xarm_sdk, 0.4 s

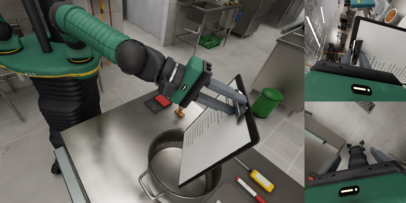R 448 -40 387, 0 0 -100, 0 -100 0, 110. L 525 811 450, 13 95 -28, -3 -27 -96, 29. Base. Camera 814 625 701, -73 -2 -69, -9 99 7
right.set_servo_cartesian([448.3, -40.0, 386.5, 179.9, 0.1, 0.0])
right.set_gripper_position(850)
left.set_servo_cartesian([525.0, 811.2, 450.3, -106.0, -0.2, -7.7])
left.set_gripper_position(227)
base.move(0.0, 0.0, 0.0)

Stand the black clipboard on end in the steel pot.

right.set_servo_cartesian([448.3, -39.6, 386.5, 180.0, 0.1, 0.0])
left.set_servo_cartesian([525.7, 830.7, 360.9, -110.5, -0.2, -7.2])
left.set_gripper_position(0)
base.move(0.1, 0.1, 0.0)
